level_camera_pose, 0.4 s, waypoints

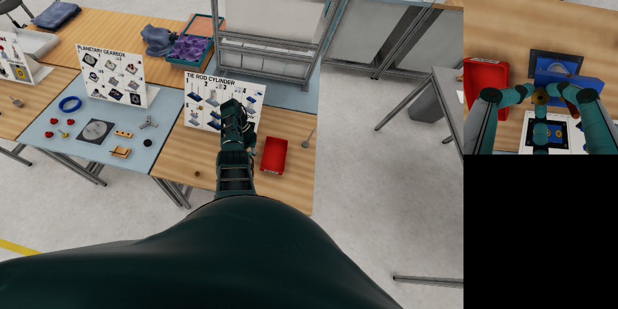R 54 765 449, 0 100 0, -80 0 59, 19, tips 0 -19 151, 15 9 151, -15 9 151. Base. Camera 1720, 0 87 50, 100 0 0
R513691362500600500420500559019t500500500i500500500m500500500 B500500500

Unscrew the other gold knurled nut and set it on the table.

R513691362500600500403500475005t500516492i480488488m520488488
